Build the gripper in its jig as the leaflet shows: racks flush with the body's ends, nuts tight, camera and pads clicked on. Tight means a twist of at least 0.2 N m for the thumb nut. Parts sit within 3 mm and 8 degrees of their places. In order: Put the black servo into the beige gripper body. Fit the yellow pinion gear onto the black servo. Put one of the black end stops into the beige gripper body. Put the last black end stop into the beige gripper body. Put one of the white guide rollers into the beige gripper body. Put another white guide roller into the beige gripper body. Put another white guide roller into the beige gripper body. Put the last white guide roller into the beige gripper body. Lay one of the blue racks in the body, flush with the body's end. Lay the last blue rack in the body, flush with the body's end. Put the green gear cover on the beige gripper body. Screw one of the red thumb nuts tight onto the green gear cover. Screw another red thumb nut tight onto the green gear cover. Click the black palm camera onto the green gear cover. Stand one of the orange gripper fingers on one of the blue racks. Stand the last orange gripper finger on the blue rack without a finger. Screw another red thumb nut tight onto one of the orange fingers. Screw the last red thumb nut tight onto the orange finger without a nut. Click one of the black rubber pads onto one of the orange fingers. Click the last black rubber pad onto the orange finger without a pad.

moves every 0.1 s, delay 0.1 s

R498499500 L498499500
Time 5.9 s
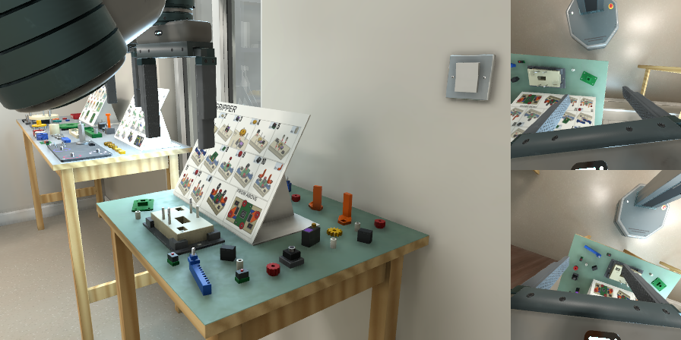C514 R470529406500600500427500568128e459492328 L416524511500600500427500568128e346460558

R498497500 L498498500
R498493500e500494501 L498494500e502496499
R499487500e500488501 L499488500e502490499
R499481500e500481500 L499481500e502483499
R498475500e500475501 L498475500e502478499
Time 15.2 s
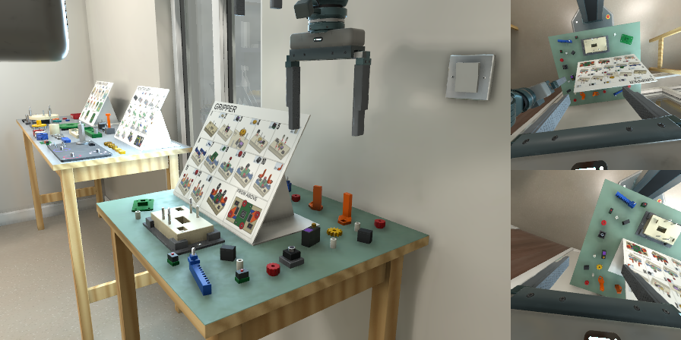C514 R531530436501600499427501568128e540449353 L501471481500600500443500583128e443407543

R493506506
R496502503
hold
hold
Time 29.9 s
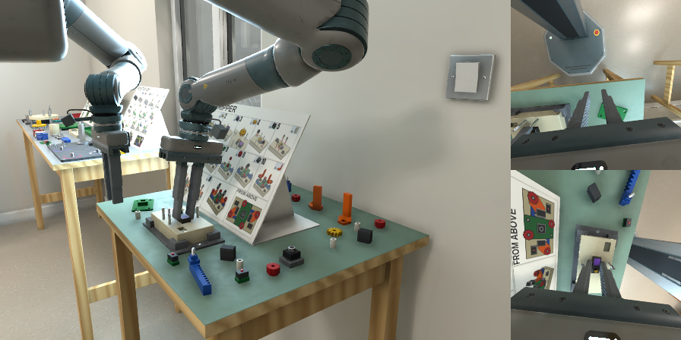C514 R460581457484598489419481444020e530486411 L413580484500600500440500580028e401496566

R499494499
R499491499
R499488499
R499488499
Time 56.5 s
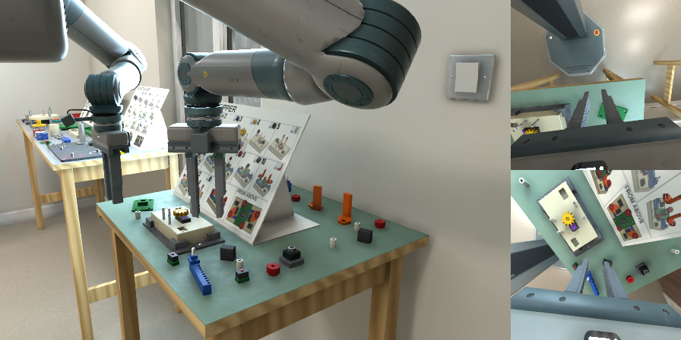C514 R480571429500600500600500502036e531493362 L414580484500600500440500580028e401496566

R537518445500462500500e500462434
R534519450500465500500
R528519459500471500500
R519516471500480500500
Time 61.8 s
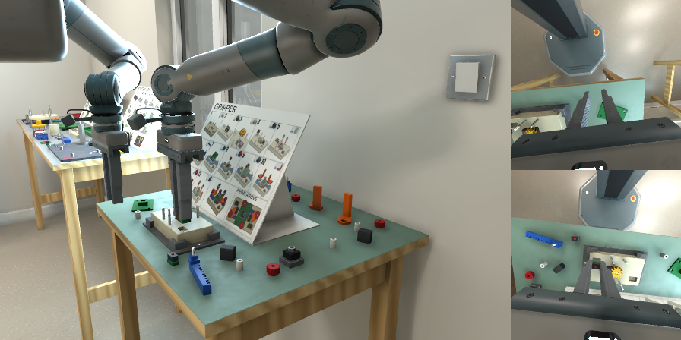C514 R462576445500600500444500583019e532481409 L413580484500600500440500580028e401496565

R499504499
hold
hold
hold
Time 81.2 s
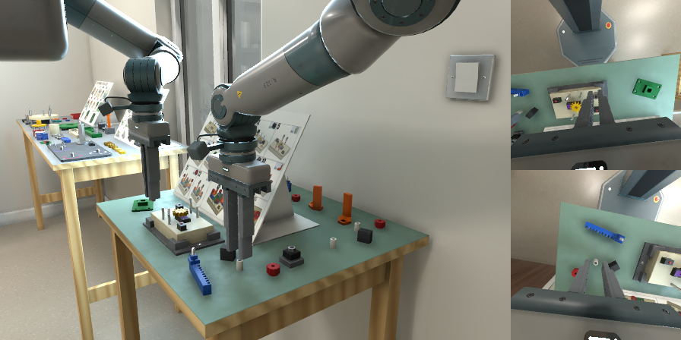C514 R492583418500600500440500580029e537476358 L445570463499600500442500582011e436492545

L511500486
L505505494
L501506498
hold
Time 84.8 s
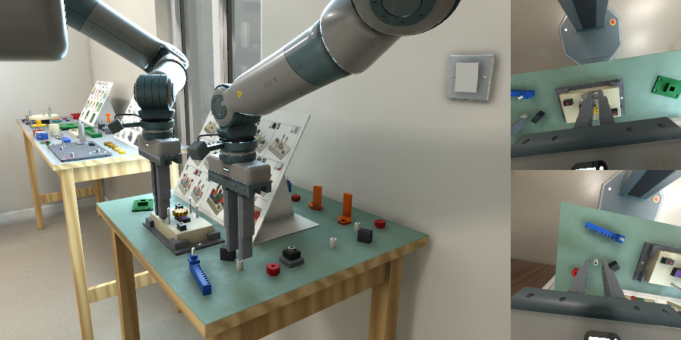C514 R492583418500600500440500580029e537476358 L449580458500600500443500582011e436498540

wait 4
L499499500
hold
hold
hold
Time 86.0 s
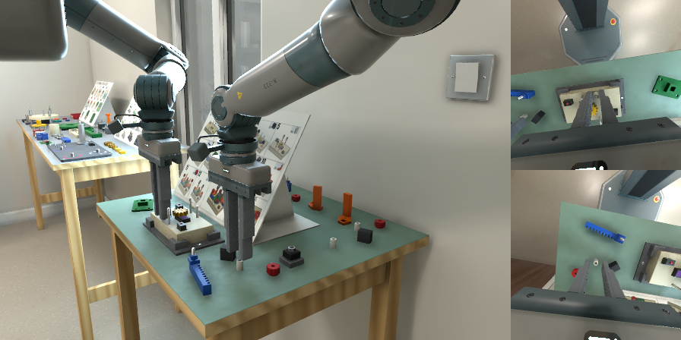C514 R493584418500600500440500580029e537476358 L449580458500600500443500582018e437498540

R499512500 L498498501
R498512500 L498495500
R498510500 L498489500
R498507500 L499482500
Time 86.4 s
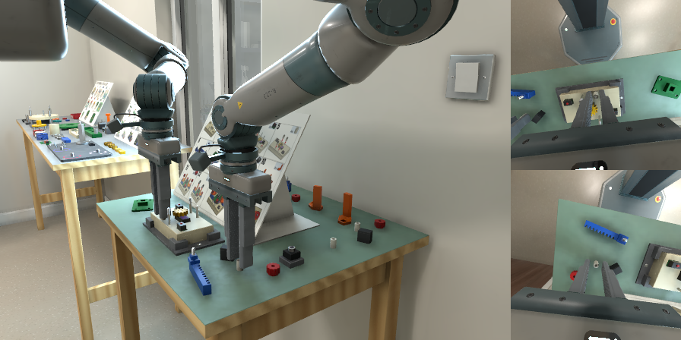C514 R492588418500600500439500580029e536479359 L449579458500600500443500582018e437497541

R499504500 L499477501
R499502500500500500478 L500473502500499501512
L503470506500496501500
L509467512500492500500
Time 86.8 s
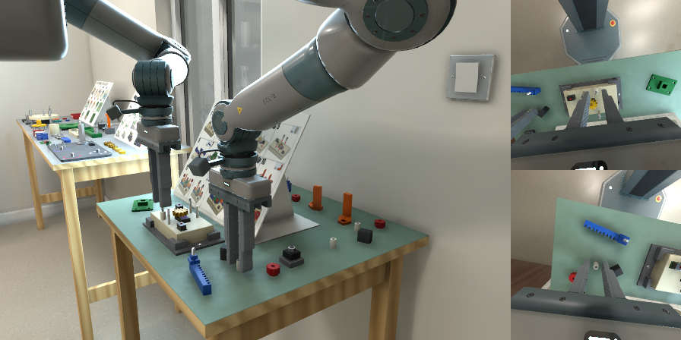C514 R492589418500600500440500580029e536479359 L449570459500600500442500582030e439493542

L517464521500486500500
R499498501 L524460529500480500500
R499496501 L529457535500475500500
R499492501 L532454539500473500500
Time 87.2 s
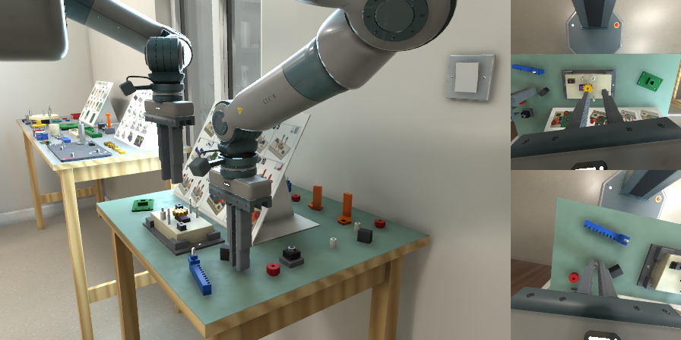C514 R493589418500600500439500580011e536479359 L456558467500600500427500569030e437484549

R499487500 L533453541500472500500
R498481500 L533453541500472500500
R493478504500500500504 L533453540500472500500
R486477510 L533453540500472500500
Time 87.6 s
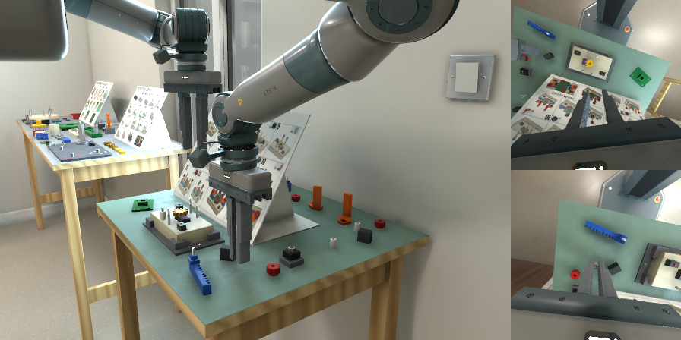C514 R492584418500600500440500580011e537477358 L468542480499600500409500542030e433472558

R475478520500501500500 L533452541500472499500
R464478530e503508546 L533453541500472499500
R455479538e501513561 L534455542500471500500
R449479542500501500500e497516571 L535459543501471500500
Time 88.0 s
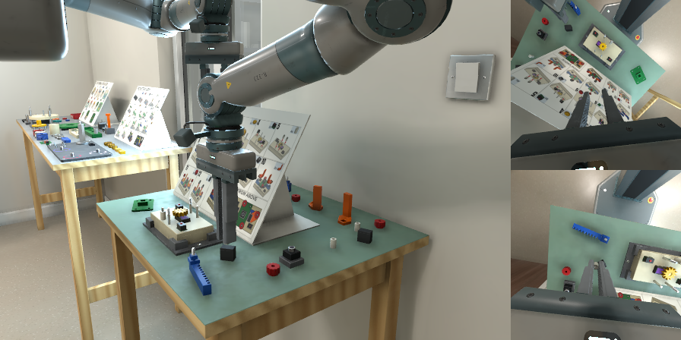C514 R482577427500600500440500580011e538479370 L480527494500600499401500510030e429462563

R447479544500502500500 L537468546501469500500
R446479544 L540479548501467499500
R448480543500502500500 L542489550500465499500
R451482540 L542498550500465499500
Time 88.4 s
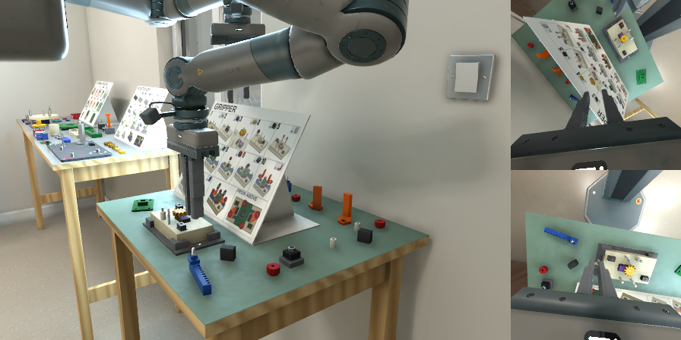C514 R465570441500600500442500581011e534485396 L493519510499600499404499473030e428456564

R459487533 L539511546501468499500
R469494524501501500500 L534525540501472499500
R481501514 L527542532501477499500
R491506506 L522554525501482499500
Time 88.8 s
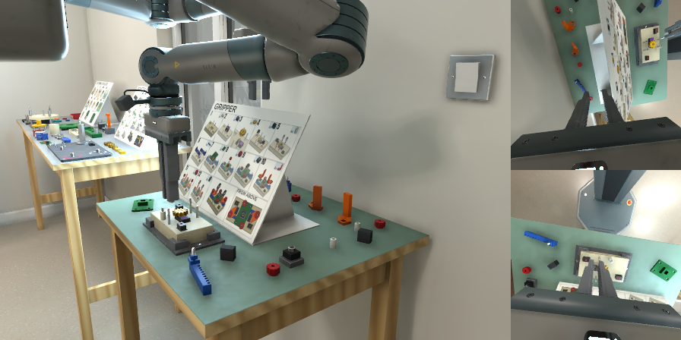C514 R454567451500600500443500582011e528489412 L505525524499600499419499442030e429459563

R497506501 L519562521501485499500
R499505499 L517566519501486499500
L516567518501486499500
L515567518501487499500
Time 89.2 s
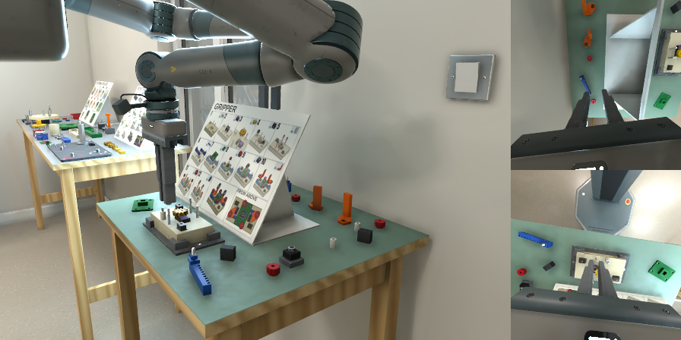C514 R453569451500600501443500582011e527491412 L512546531500600499430499428030e431470559

L515566518501487499500
L514563517501488499500
L512555514501490499500
L510545511501492499500
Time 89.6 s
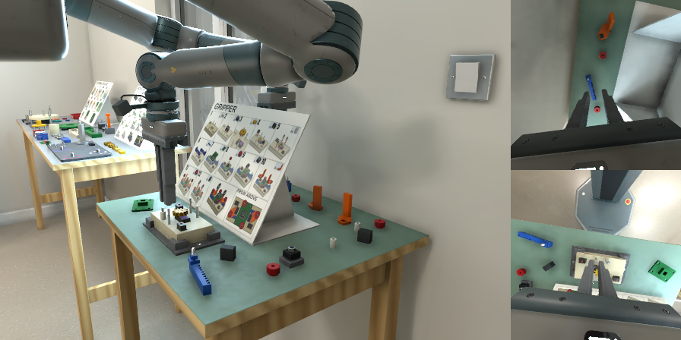C514 R453569451500600501443500582011e527491412 L517566538499600499441498419030e435481553

L507533507501495499500
L504523504501497499500
L501515501
L500508499
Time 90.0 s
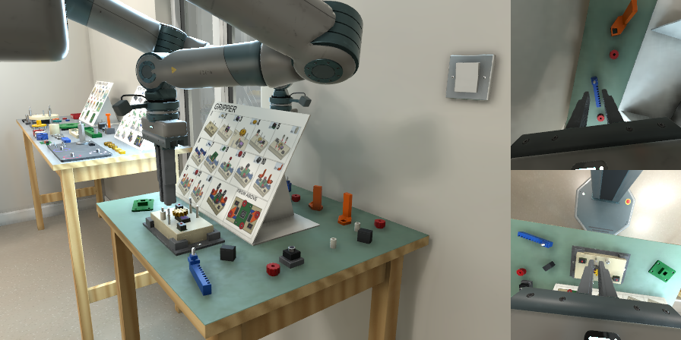C514 R453569451500600501443500582011e527491412 L519576540500600499446499416030e437485549

L499504499
hold
hold
hold
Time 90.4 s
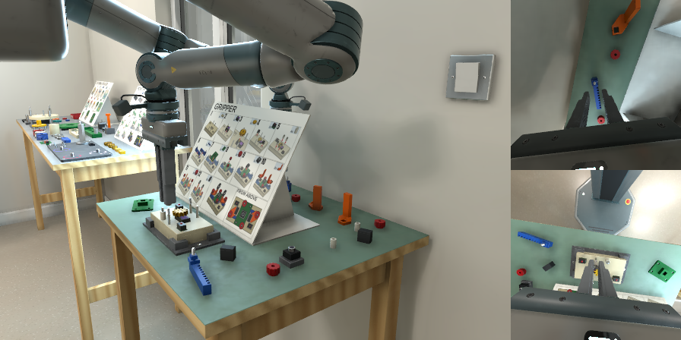C514 R453569451500600501443500582011e527491412 L519577540500600499446500416030e437486548

hold
hold
L499498499
L500498498
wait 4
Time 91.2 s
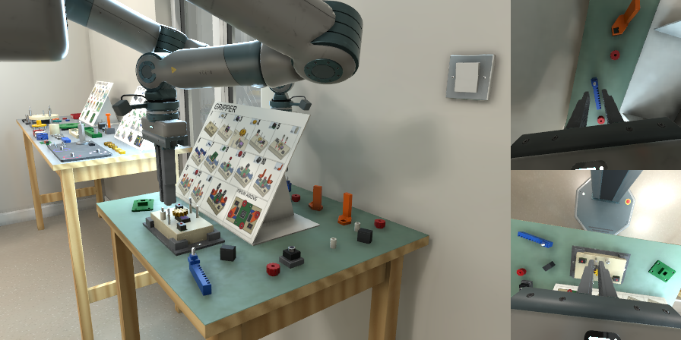C514 R453569451500600501443500582011e527491412 L519577540500600499446500416030e437486548

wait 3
R499500499499500500500
R498502498
R497504498499501500500
R497505498
R498506499
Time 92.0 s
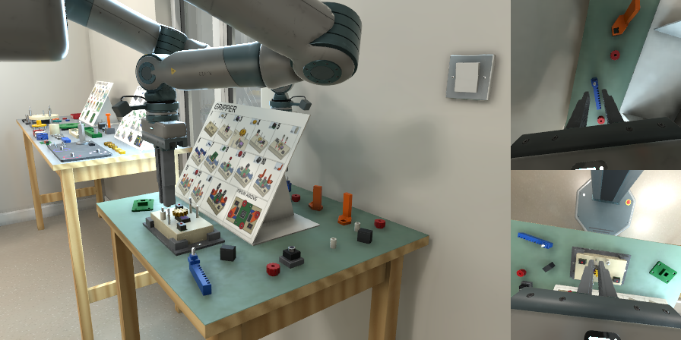C514 R453570451500600499444500583011e526492412 L519577540500600499446500416030e437486548

R499506500
R500506500
R499507499
R499507499
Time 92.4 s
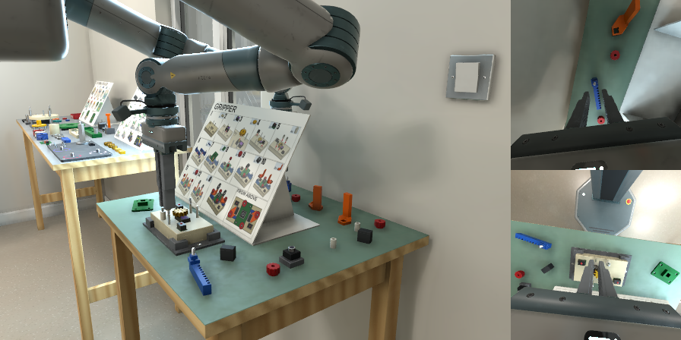C514 R453573451500600499444500583011e526493411 L519577540500600499446500416030e437486548

R499506499
R499506499
R499506499
R499507499
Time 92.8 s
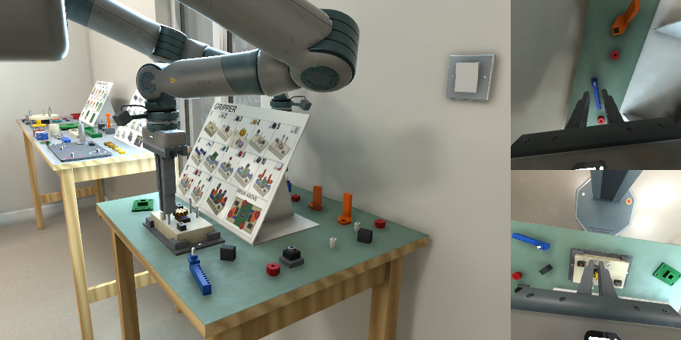C514 R453575451500600500444500583011e526494411 L519577540500600499446500416030e437486548

R499507499
R499507499
R499506499
R499506499
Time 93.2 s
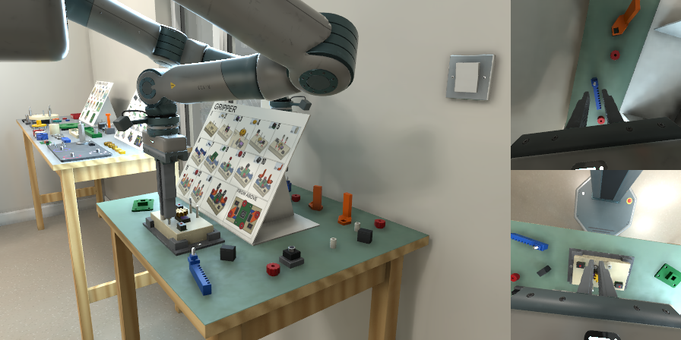C514 R453577451500600500444500583011e525495410 L519577540500600499446500416030e437486548

R499506499
R499506499
R499506499
R499505499
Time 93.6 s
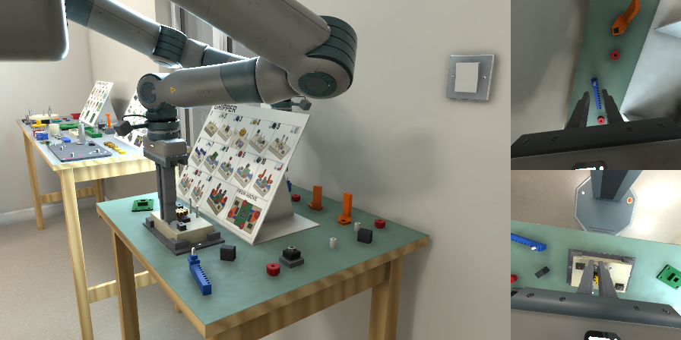C514 R453580451500600500444500583011e525496410 L519577540500600499446500416030e437486548

hold
hold
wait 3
R498501499500500500510
R498501499500500500507
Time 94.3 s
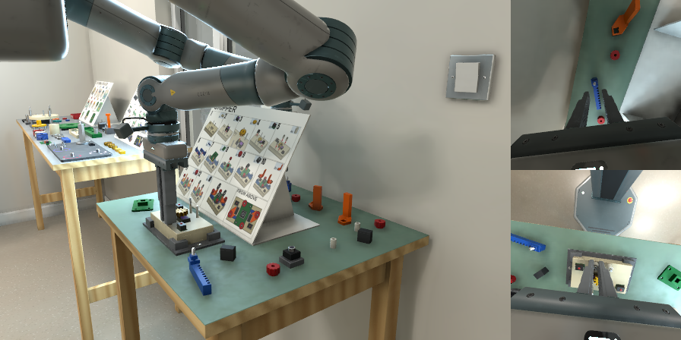C514 R453580451500600500444500583014e524497410 L519577540500600499446500416030e437486548

R499500499
hold
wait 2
R499498499
R499495499
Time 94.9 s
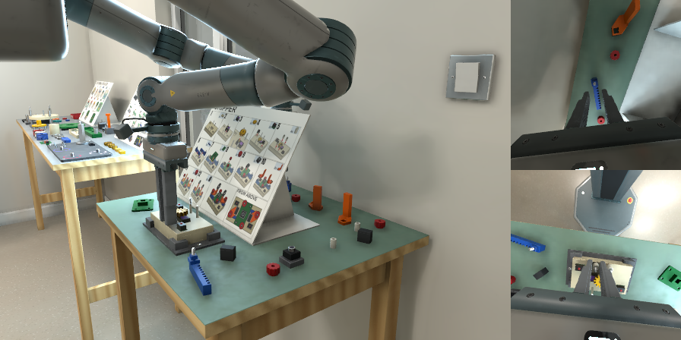C514 R453580451500600500444500583018e524497409 L519577540500600499446500416030e437486548

R499490499
R499484500
R499479500
R500475499
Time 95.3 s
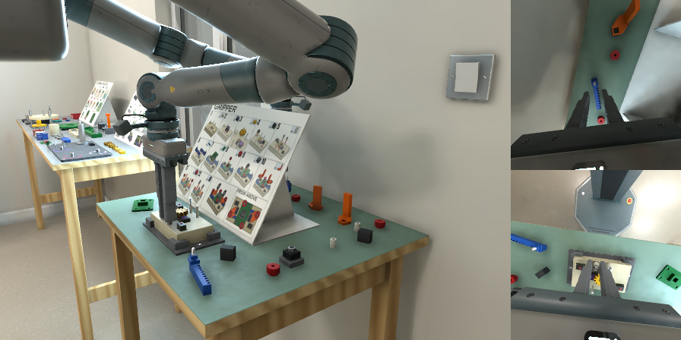C514 R453577451500600500444500583018e525495410 L519577540500600499446500416030e437486548

R502475496500500500510
R507479490e511481494
R515485481
R527492470500499500500
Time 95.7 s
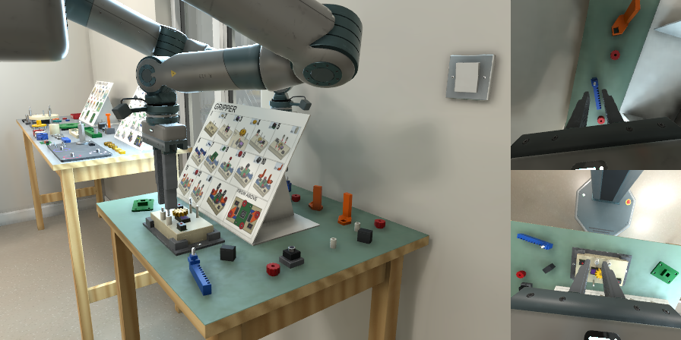C514 R454570449500600500444500583028e528489409 L519577540500600499446500416030e437486548

R536499461
R544504456
R550506457
R554507460500499500500
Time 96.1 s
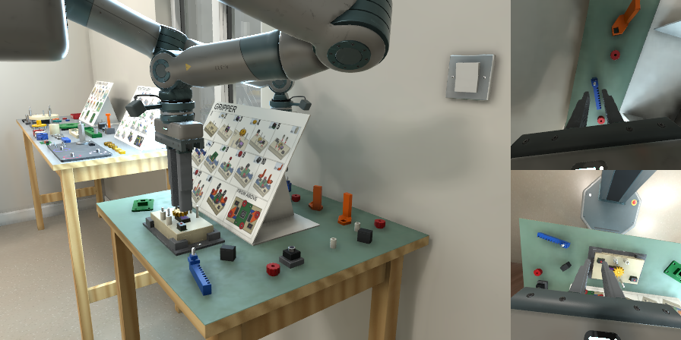C514 R467569437500600500443500582028e536483388 L519577539500600499446500416030e437486548

R557507466
R560507472e508466437
R563506479499499499500 L498499500
R565506487
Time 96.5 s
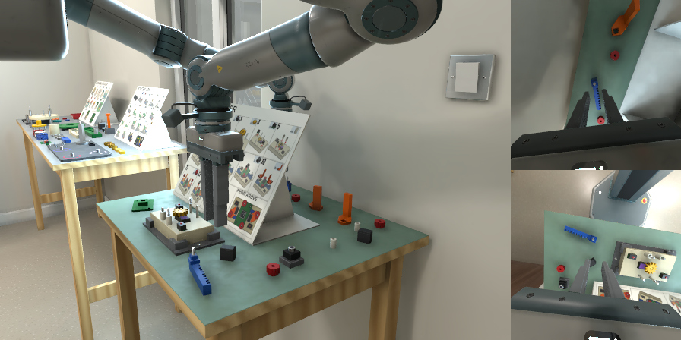C514 R486572426499600500442500582028e539473365 L519577539500600500446500416030e437486548

R566507495500499499500
R566507503500499500500
R565507511
R564506518500499500500e504486508
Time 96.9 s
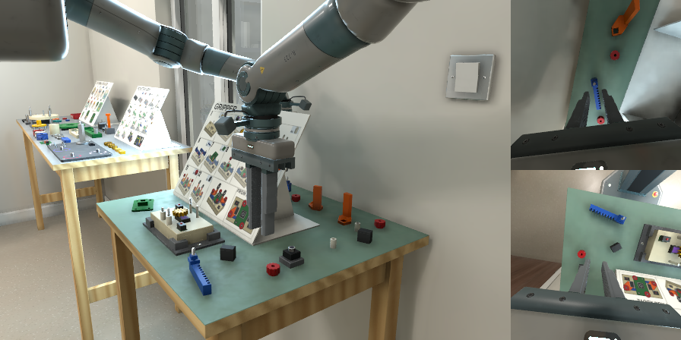C514 R508575425499600499441500581028e539465357 L519577539500600500446500416030e437486548

R562507524
R560508529
R554509531
R546509530501499499500
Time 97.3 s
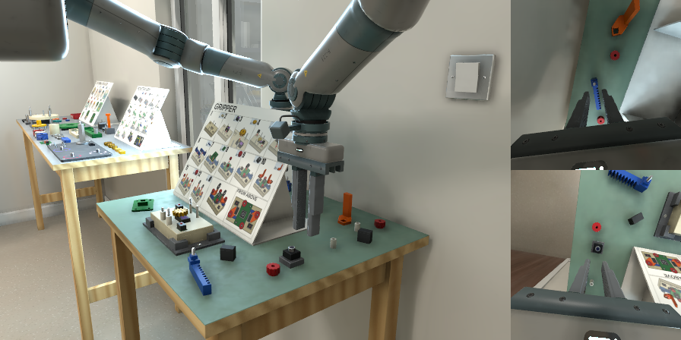C514 R529578432499600499440500580028e541463364 L519577539500600500446500416030e437486548

R534509524
R522508516
R511507509
R504505504500500499500
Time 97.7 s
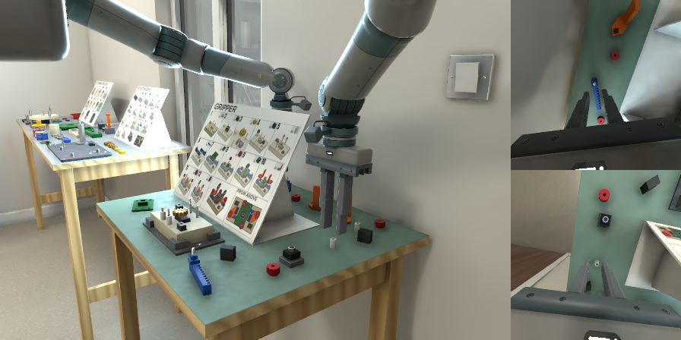C514 R541581440499600500440500580028e541466370 L519577539500600499446500416030e437486548

R500503501
R499501501
R499500500
hold
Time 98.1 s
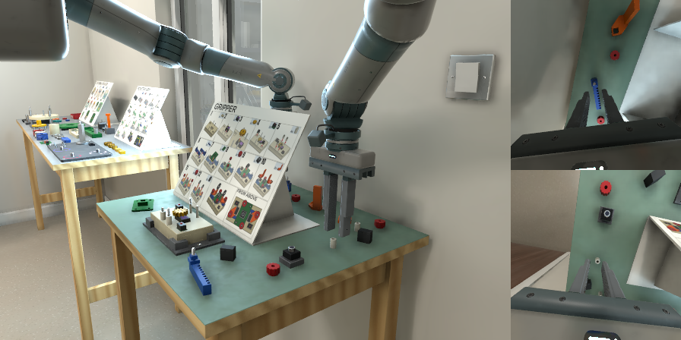C514 R542583441499600500440500580028e541466371 L519577539500600500446500416030e437486548

hold
R498500500
R496502500
R495506500500500499500
R494509500
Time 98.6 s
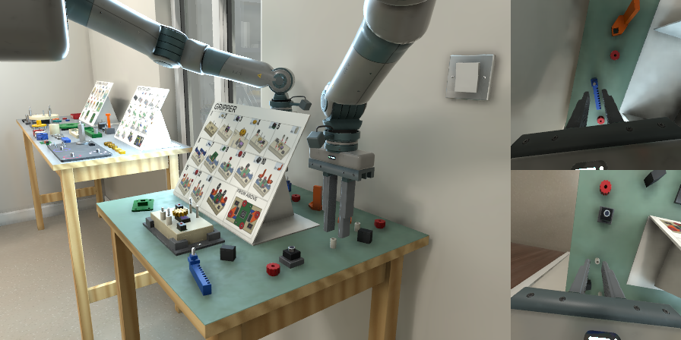C514 R541584441500600500440500580028e541467371 L519577539500600499446500416030e437486548

R495512500
R497512500
R498511500
R499508500
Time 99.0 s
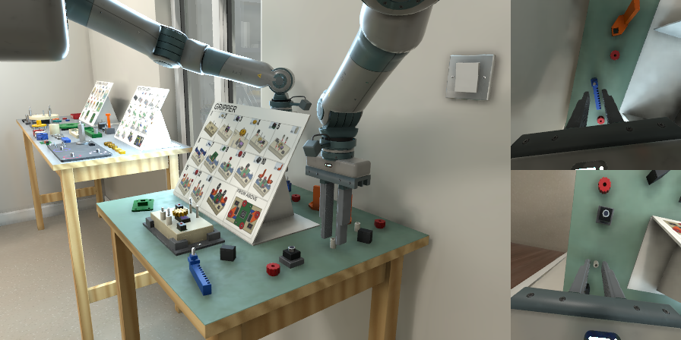C514 R540588441500600500440500580028e540470372 L519577539500600499446500416030e437486548

hold
hold
hold
R498499500500500500479
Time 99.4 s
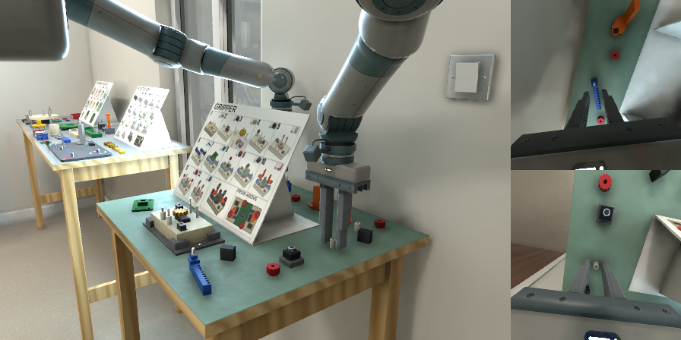C514 R540589441500600500440500580028e540470372 L519577539500600499446500416030e437486548

hold
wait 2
R499498500
R499496500
R499492500
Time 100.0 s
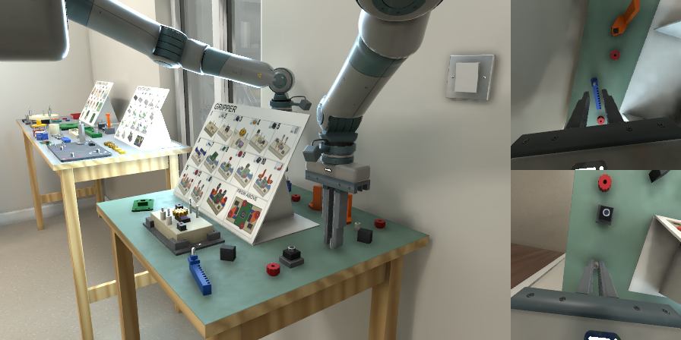C514 R540589441500600500440500580011e540470372 L519577539500600499446500416030e437486548

R498486500e502490500
R496479499
R493472498
R490467497
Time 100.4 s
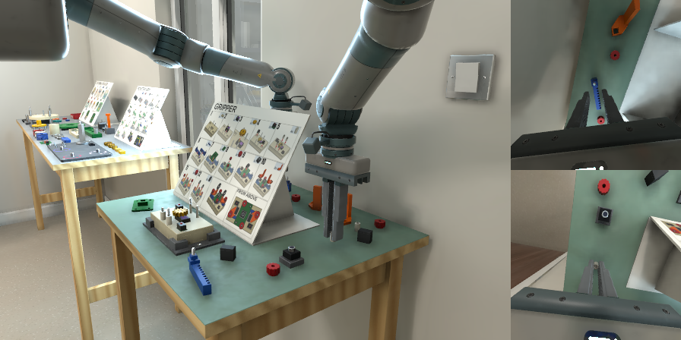C514 R539583440500600500440500580011e541466371 L519577539500600499446500416030e437486548

R487458497
R483450497
R479444496
R474445496500501500500e502470489
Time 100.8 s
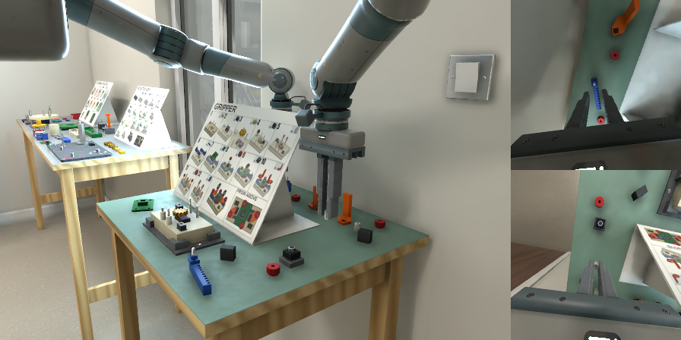C514 R535568440501600500440500580011e542458366 L519577539500600499446500416030e437486548

R464457495e501478495
R453473495e501488502
R442490497
R435501501499501501500
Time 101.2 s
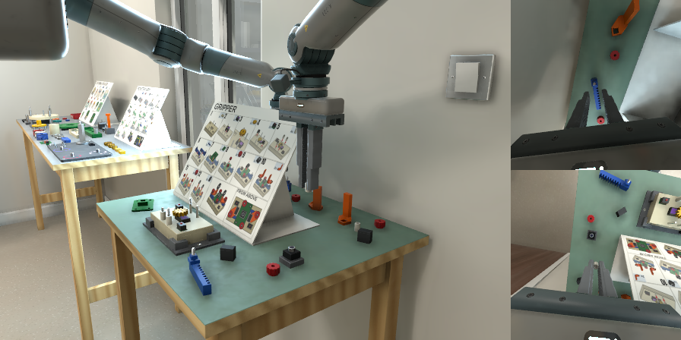C514 R521557438501600500441500580011e542452364 L519577539500600499446500416030e437486548

R431507506
R431510511500501501500
R432512517500501500500
R433512522e495529557
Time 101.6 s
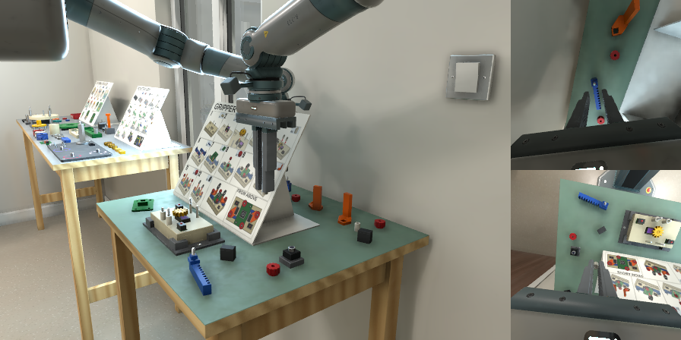C514 R499560441500600500442501581011e542460376 L519577539500600499446500416030e437486548

R436512528500501500500e491529564
R438512533501501501500e486529566
R442512536501501501500
R448512537
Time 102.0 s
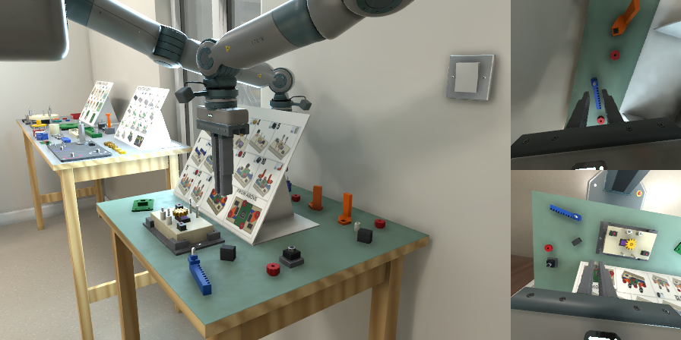C514 R479565451500600500443500582011e538470398 L519577539500600499446500416030e437486548

R459512531500501500500
R471512523
R483511514
R492511506
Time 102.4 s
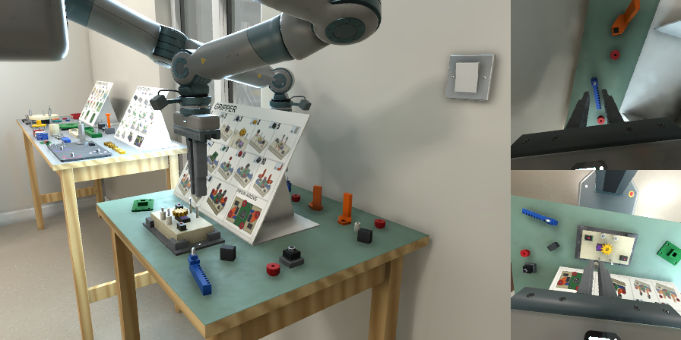C514 R467569460500600499443501582011e532477412 L519577540500600499446500416030e437486548

R497508502
R499505500
R499502499
hold
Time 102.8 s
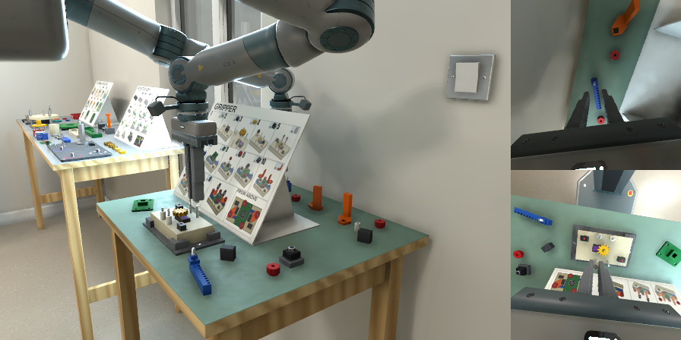C514 R467571461500600500443500582011e531479413 L519577539500600499446500416030e437486548

hold
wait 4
R500499498
hold
hold
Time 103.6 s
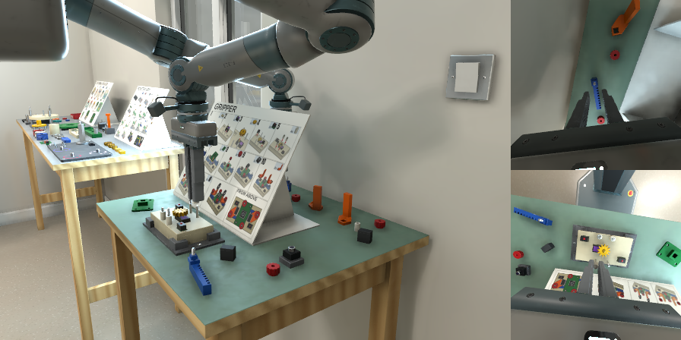C514 R467571461500600500443500582011e532479412 L519577540500600499446500416030e437486548

hold
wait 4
R499501500
R499503500
R499505500501501500500
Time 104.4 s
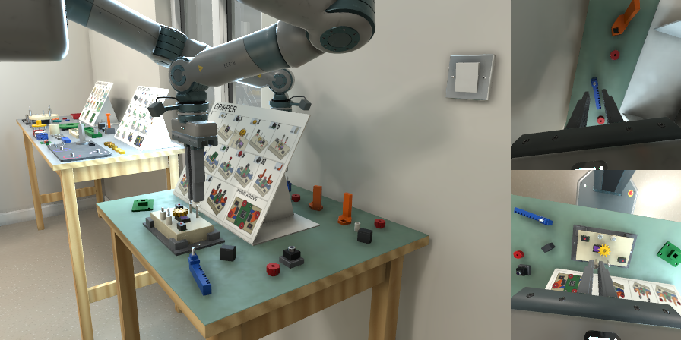C514 R467572461500600500443500582011e531479412 L519577539500600499446500416030e437486548

R499506500
R499506499
R499506499
R499506499
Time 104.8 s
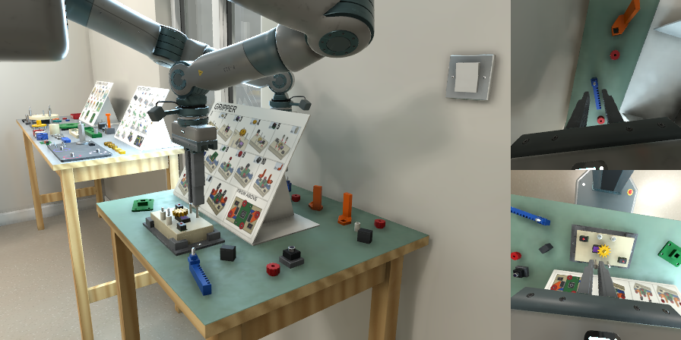C514 R467574461500600500444500583011e531481412 L519577539500600499446500416030e437486548

R499506499
R499506499
R499506499
R499506499
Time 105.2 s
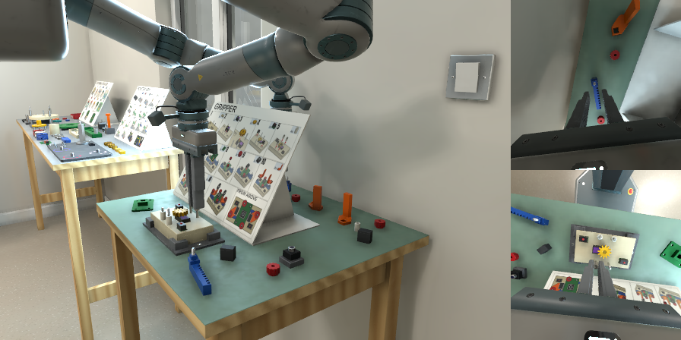C514 R467576461500600500444500583011e531482412 L519577540500600499446500416030e437486548

R499506500
R499506500
R499506499
R499506499
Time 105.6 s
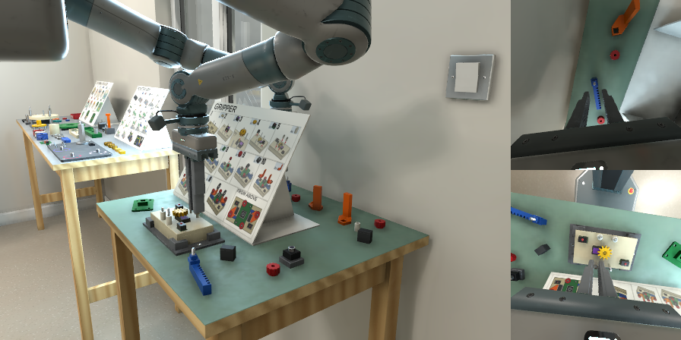C514 R467578461500600500444500583011e530484411 L519577539500600499446500416030e437486548

R499506499
R499505499
hold
hold
